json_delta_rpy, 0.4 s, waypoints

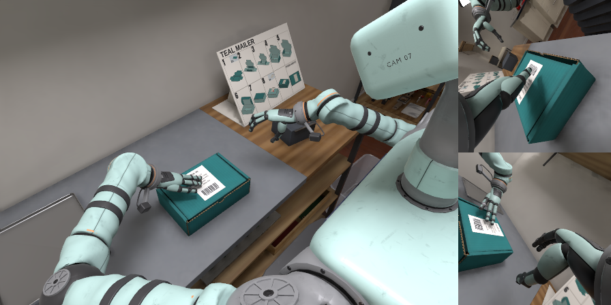R 429 -204 1026, 38 23 -90, 77 47 44, 60, tips 12 3 104, 18 75 105, 3 75 105. L 504 79 920, 17 -5 -98, 21 98 -1, 22, tips 47 -87 62, 22 -117 86, 4 -127 88. Base. Camera 23 332 1575, 52 -51 -68, -70 -71 0

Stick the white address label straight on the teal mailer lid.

{"right": {"position": {"x": 0.8, "y": -0.5, "z": -0.1}, "rotation": {"roll": 0.0, "pitch": 0.0, "yaw": -0.1}, "thumb": {"thumb_x": 0.1, "thumb_y": 0.0, "thumb_z": 0.0}, "index": {"index_x": 0.0, "index_y": 0.2, "index_z": 0.0}, "middle": {"middle_x": 0.0, "middle_y": 0.2, "middle_z": 0.0}}, "left": {"position": {"x": 0.5, "y": 0.2, "z": -3.5}, "grip": 0.28, "thumb": {"thumb_x": -0.4, "thumb_y": 0.1, "thumb_z": 0.1}, "index": {"index_x": 0.1, "index_y": -3.3, "index_z": -4.5}, "middle": {"middle_x": 0.0, "middle_y": -1.9, "middle_z": -2.8}}, "base": {"forward": 0.7, "left": 0.0, "turn_left": 0.0}}
